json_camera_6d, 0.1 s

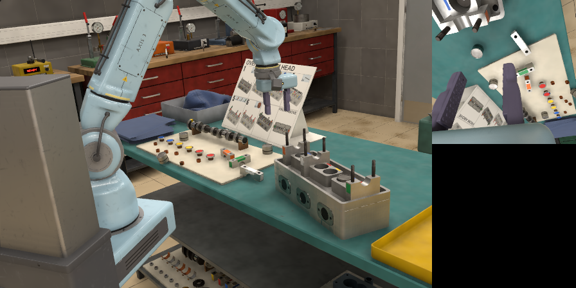R 145 -93 1210, 10 94 32, -94 19 -30, 46. Base. Camera 535, -9 -94 -32
{"arm": {"position": [0.145, -0.093, 1.210], "rotation": [0.340, 0.267, -0.902, -0.936, 0.193, -0.296], "gripper": 0.046}, "base": [0.000, 0.000, 0.000]}

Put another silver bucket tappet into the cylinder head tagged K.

{"arm": {"position": [0.118, -0.101, 1.255], "rotation": [0.341, 0.268, -0.901, -0.935, 0.193, -0.297], "gripper": 0.046}, "base": [0.000, 0.000, 0.000]}
